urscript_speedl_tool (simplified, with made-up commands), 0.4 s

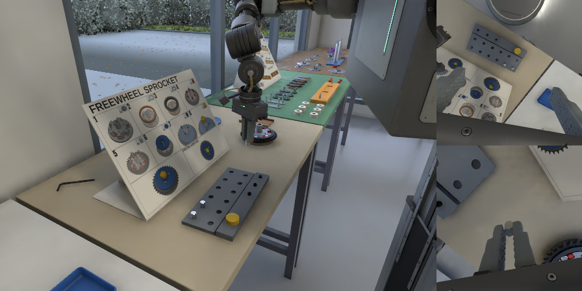R 91 390 822, 0 100 0, -58 0 82, 12. L 90 13 565, 0 100 0, -19 0 -98, 110. Base. Camera 1358, 0 45 89, 100 0 0

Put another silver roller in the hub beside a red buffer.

right: speedl(in_tool([-0.216, 0.104, -0.021, 0.00, 0.00, 0.00]), a=5)
right: rq_move(255)
left: speedl(in_tool([0.000, 0.000, 0.000, 0.00, 0.00, 0.00]), a=5)
left: rq_move(0)
set_base([0.000, 0.000, 0.000])
